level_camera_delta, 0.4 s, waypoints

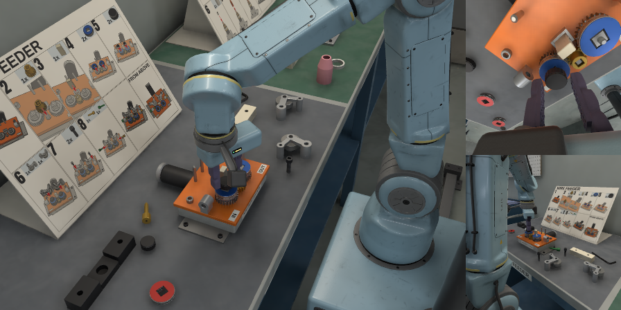R -40 606 625, 0 100 0, 83 0 56, 31. Camera 698, -2 66 75, 100 3 0

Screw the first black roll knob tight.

R510500494500407500500
